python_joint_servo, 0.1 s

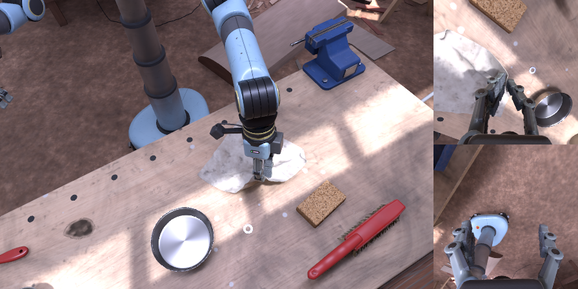R joints 29 0 86 0 -115 0, 515 -241 980, 0 0 -100, 0 -100 0, 104. L joints 45 35 43 23 -82 63, 566 607 977, 18 11 -98, 98 -5 17, 3. Torso joints 585. Camera 880 651 1626, -49 -22 -85, -28 96 -9
right.servo_j([0.512, -0.001, 1.502, -0.001, -2.007, 0.000])
right.gripper.move(0.104)
left.servo_j([0.789, 0.612, 0.755, 0.397, -1.424, 1.099])
left.gripper.move(0.003)
torso.move(0.585)

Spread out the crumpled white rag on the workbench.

left.servo_j([0.771, 0.589, 0.712, 0.370, -1.252, 1.197])
left.gripper.move(0.006)
